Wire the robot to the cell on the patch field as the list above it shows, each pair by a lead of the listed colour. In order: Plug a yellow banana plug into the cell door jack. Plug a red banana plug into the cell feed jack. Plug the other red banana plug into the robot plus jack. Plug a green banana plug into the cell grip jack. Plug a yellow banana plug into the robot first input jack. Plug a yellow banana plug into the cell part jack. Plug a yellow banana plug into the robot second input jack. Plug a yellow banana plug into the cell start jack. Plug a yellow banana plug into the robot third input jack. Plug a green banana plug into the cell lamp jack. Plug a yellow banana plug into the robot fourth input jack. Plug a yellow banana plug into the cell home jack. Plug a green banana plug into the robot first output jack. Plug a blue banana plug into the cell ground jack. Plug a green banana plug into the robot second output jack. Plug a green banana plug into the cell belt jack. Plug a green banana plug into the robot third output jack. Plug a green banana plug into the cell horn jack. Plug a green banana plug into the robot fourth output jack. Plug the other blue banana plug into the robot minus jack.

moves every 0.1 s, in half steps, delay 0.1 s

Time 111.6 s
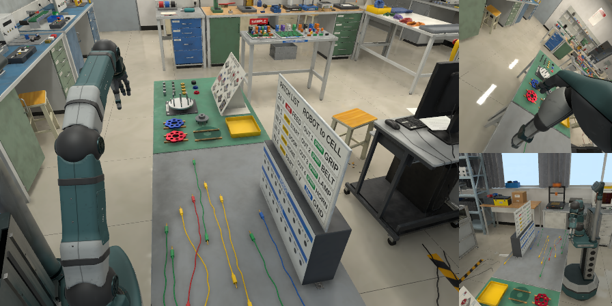C536 R400624500500600500491500600096t515488623i521606624m504606625e414601388

hold
Rm500498500
Ri498500500m500481499
Ri496500500m500456485
Ri495500500m501444462
Rm502457456
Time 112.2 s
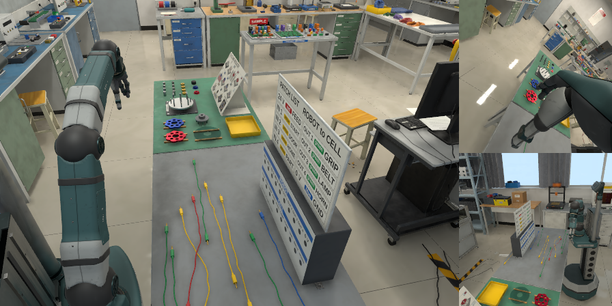C536 R400624500500600500491500600081t515488623i518606624m504563611e414601388

Ri498500500m502481467
Rm501496486
Rm501499493
Rm500500495
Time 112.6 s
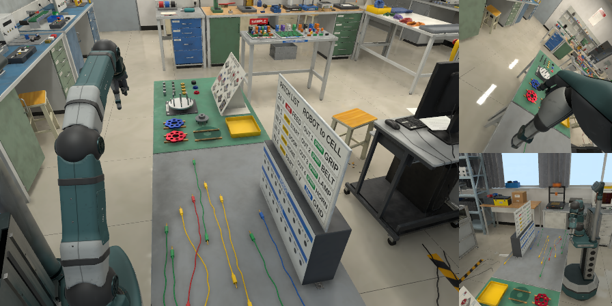C536 R400624500500600500491500600072t515488623i516605624m506544578e414601388

R500498500
R500492500e500492500
R500482500e500482500
R500472498e500472498
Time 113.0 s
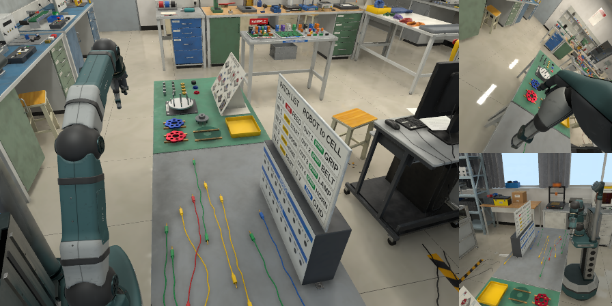C536 R400623500500600500491500600072t515488623i516605624m506544574e414599388

R500466498e500464498
R500458500e500458500
R500450500e500456502
R500444500e499458506
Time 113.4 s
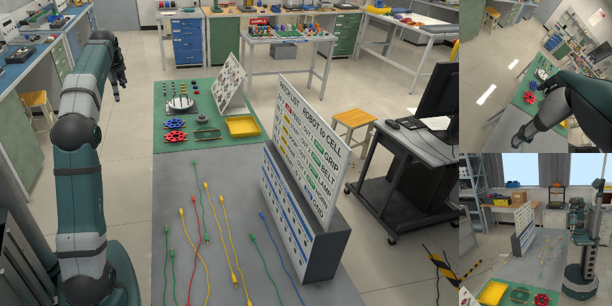C536 R400614500500600500491500600072t515488623i516605624m506544574e414591388

R500446500e499458504
R500454500e500456502
R500458500e500454498
R500454500e500454500
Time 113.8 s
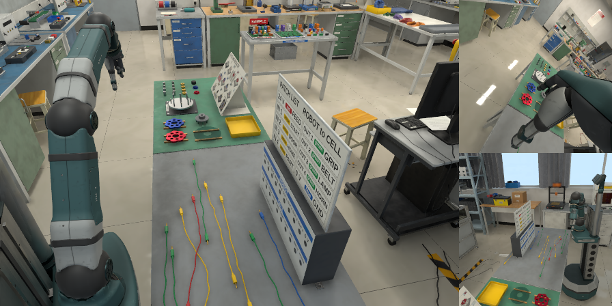C536 R400604500500600500491500600072t515488623i516605624m506544574e414582388

R500452498e500454500
R502456498e500456500
R502458500e500456498
R500456500e500456500
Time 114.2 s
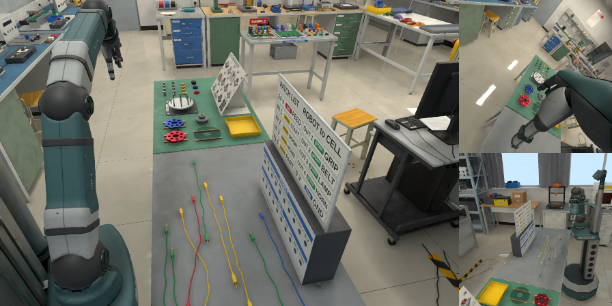C536 R400595500500600500491500600072t515488623i516605624m506544574e414573388

R500456500e500454500
R500456500e500454500
R500454500e500454500
R500454500e500454500
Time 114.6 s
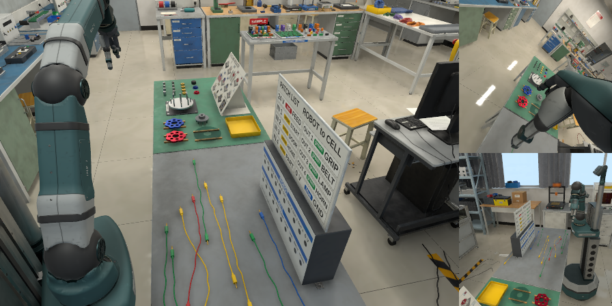C536 R400586500500600500491500600072t515488623i516605624m506544574e414564388

R500454498e500454500
R500456498e500456498
R500456498e500458500
R500458500e500458500
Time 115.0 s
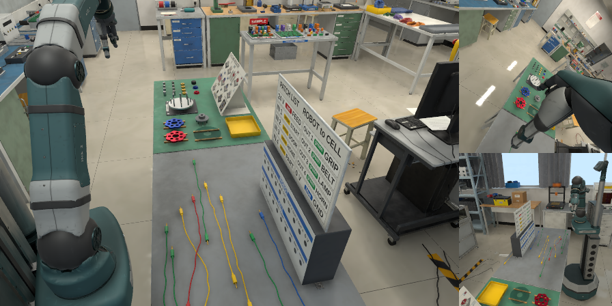C536 R400576500500600500491500600072t515488623i516605624m506544574e414555388

R500458500e500458500
R500456500e500458500
R500456500e500458500
R500458500e500456500
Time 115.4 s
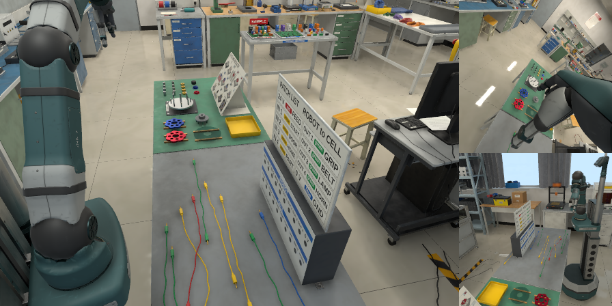C536 R400568500500600500491500600072t515488623i516605624m506544574e414546388

R500458500e500456498
R500458498e500456498
R500456498e500458500
R500456500e500458500
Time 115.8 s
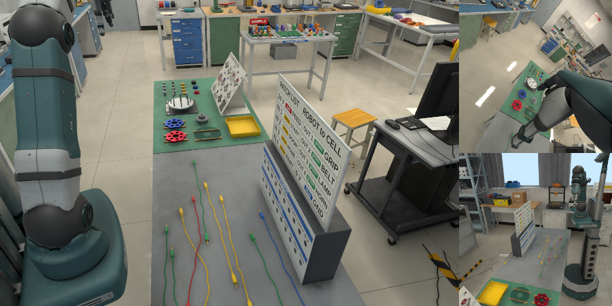C536 R400559500500600500491500600072t515488623i516605624m506544574e414537388

R502458500e500456500
R502462500e501454496
R500470498e501454494
R500478498e501468496
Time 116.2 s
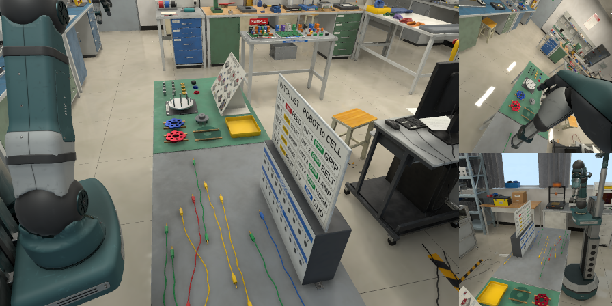C536 R400552500500600500491500600072t515488623i516605624m506544574e414528388

R500486500e500484498
hold
hold
hold
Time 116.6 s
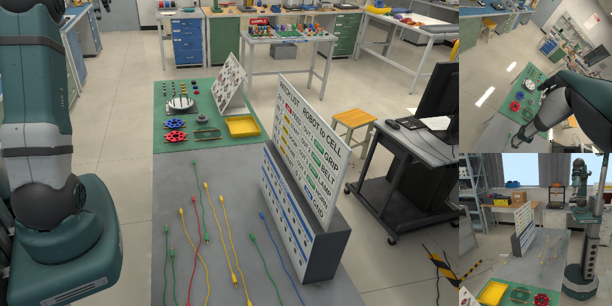C536 R400550500500600500491500600072t515488623i516605624m506544574e414526388

hold
B500500499
B500500495
B499500488
B499500480
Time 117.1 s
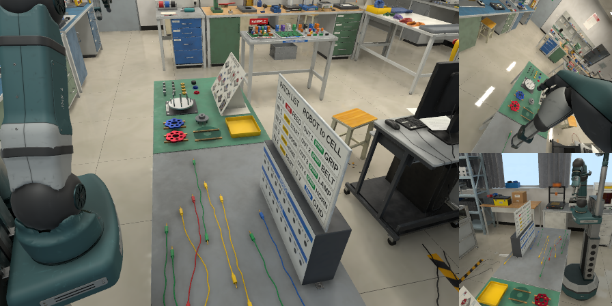C536 R402550500500600500492500600072t515488623i516605624m506544574e415526387

B499500473
B498500467
R502500500 B498500461
B497500454
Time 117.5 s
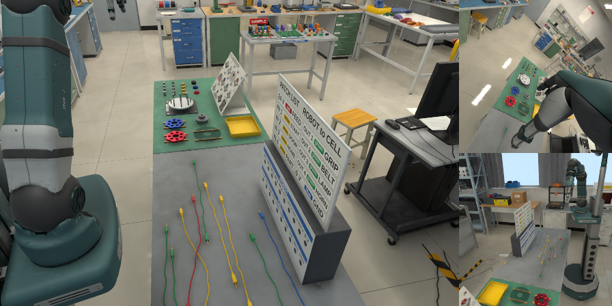C536 R416550499500600500501500600072t515488623i516605624m506544574e419526386

R502498498 B497500448
B497500442
B497500437
B497500433
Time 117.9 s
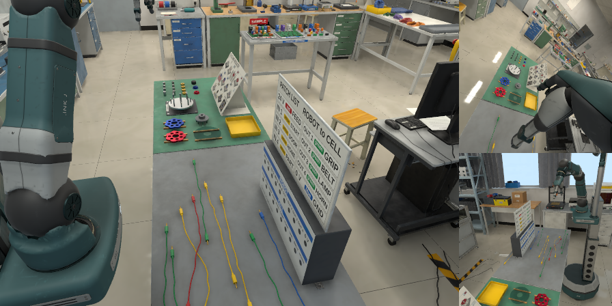C536 R441550495500600500517500598072t515488623i516605624m506544574e425526383

R502500498 B496500428
B496500424
B495500420
B496500417
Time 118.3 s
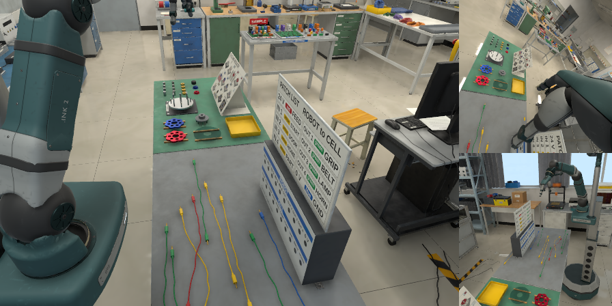C536 R472550483500600500538500593072t515488623i516605624m506544574e432526377

B496500414
B495500413
B495500410
B495500409
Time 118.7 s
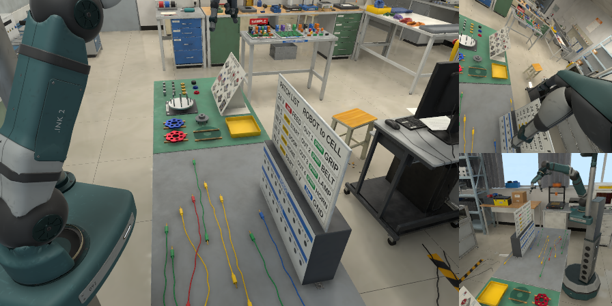C536 R503550462500600500559500581072t515488623i516605624m506544574e439526368

B495500408
B495500409
B495500409
B495500410
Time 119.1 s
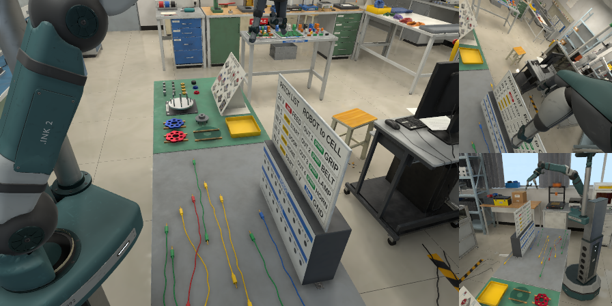C536 R530550432500600500578500563072t515488623i516605624m506544574e444526358

B495500412
B495500414
B496500418
B496500421
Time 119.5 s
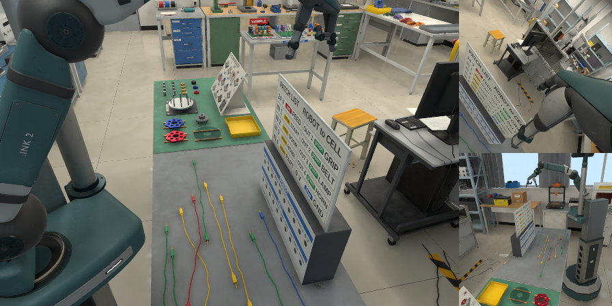C536 R547550398500600500591500542072t515488623i516605624m506544574e446526347

B496500425
B496500429
B496500433
B496500439
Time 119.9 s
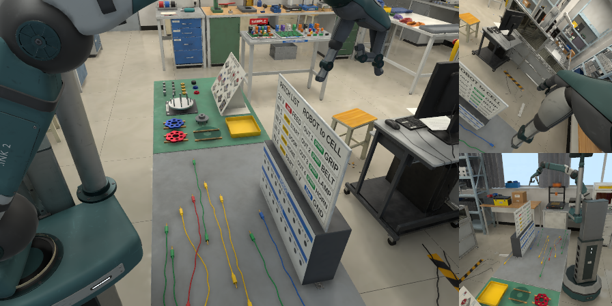C536 R554550367500600500597500523072t515488623i516605624m506544574e445526338

R500500500 B497500444
B497500450
B497500457
B498500463
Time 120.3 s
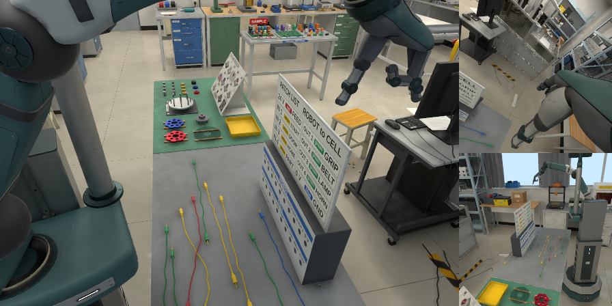C536 R556550345500600500600500508072t515488623i516605624m506544574e444526332

R500498502 B499500470
R500498500 B499500477
R500500500 B499500483
R499500504 B499500490
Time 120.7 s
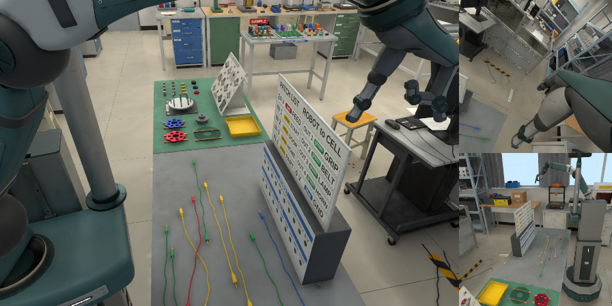C536 R556550334500600500600500501072t515488623i516605624m506544574e443526329

B497500496
B488500500
B474500500
B459500499
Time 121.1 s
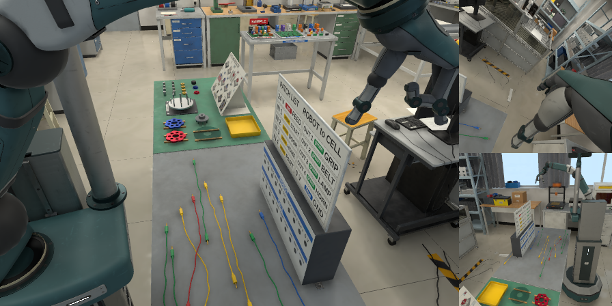C536 R555550337500600501600500501072t515488623i516605624m506544574e441526333

B447500497
B440500497
B438500497
B441500497
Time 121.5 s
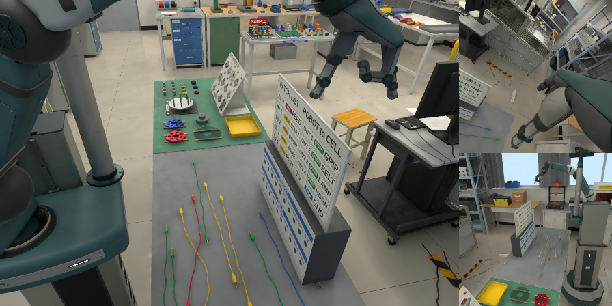C536 R545550359500600500600500500072t515488623i516605624m506544574e433526354

B447500498
B457500498
B471500499
hold
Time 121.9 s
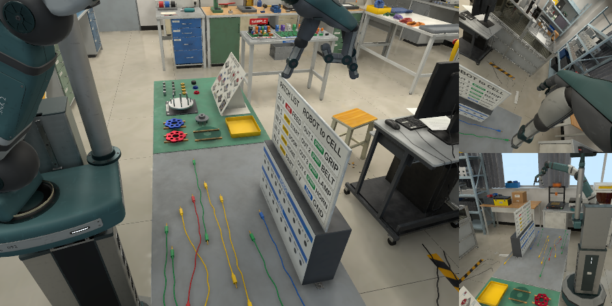C536 R538550375500600500600500500072t515488623i516605624m506544574e426526371

B498500504
B500500512
B499500521
R497498510 B498500528
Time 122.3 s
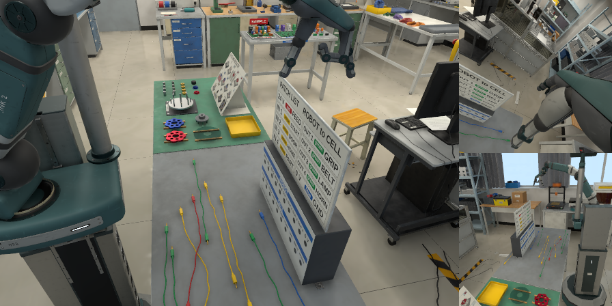C536 R539550379500600500600500502072t515488623i516605624m506544574e426526373

R497498506 B497500534
B496500540
B496500546
R499500504 B496500553
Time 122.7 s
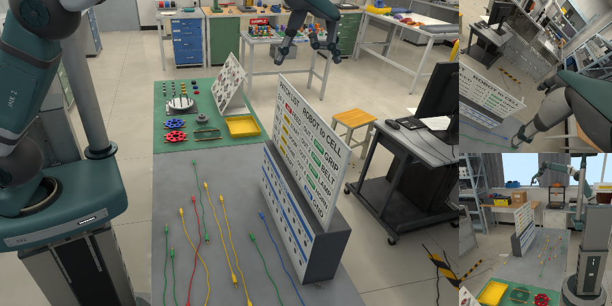C536 R538550398500600500599500513072t515488623i516605624m506544574e426526380

B495500559
B495500565
R498498500 B494500570
B494500574
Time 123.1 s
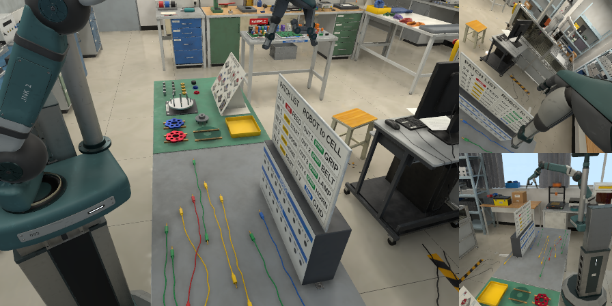C536 R532550429500600500595500531072t515488623i516605624m506544574e426526390

R498500502 B493500578
R498500502 B493500582
B493500585
B493500587
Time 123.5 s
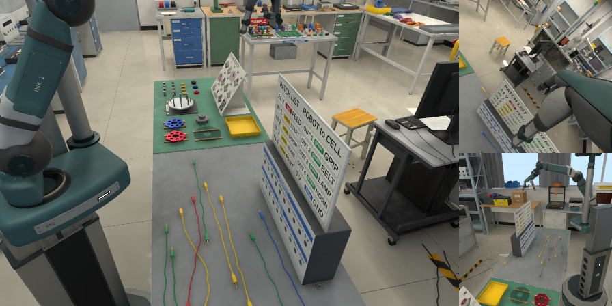C536 R516550466500600500586500552072t515488623i516605624m506544574e422526404

B492500588
B492500590
B492500591
B492500591
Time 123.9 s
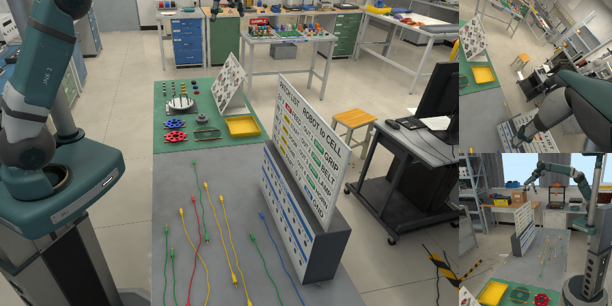C536 R490550501500600500570500571072t515488623i516605624m506544574e414526417

B492500589
B492500588
B493500586
B493500583
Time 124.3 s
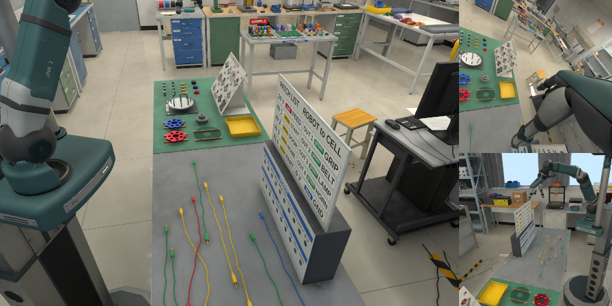C536 R457550528500600500550500586072t515488623i516605624m506544574e404526428

B493500579
B493500575
B494500571
B494500566
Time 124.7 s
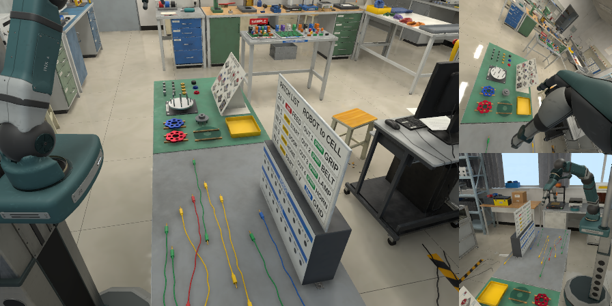C536 R423550544500600500531500595072t515488623i516605624m506544574e393526435

B494500559
R502500498 B495500553
B496500547
B496500541
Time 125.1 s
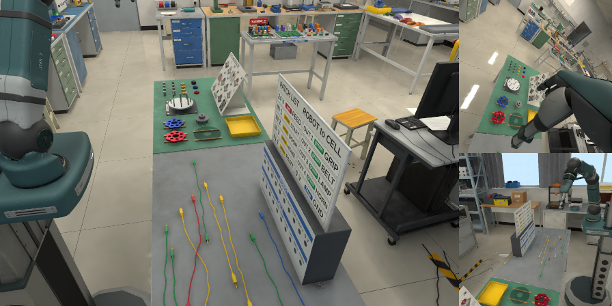C536 R397550551500600500515500599072t515488623i516605624m506544574e384526439

B497500533
B498500525
R502498498 B498500518
B499500510
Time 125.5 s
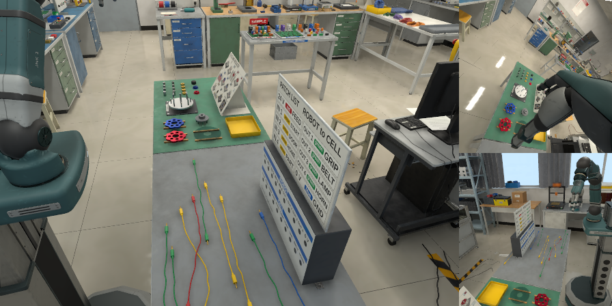C536 R384550553500600500508500600072t515488623i516605624m506544574e380526440

R502500498
hold
R502500500
hold
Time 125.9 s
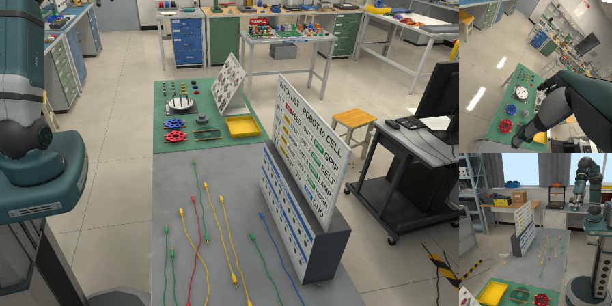C536 R383550553500600500507500600072t515488623i516605624m506544574e379526440

hold
hold
hold
R516512484503508505500t500509501i499491501
R535528469505518507500t500512501i499489501
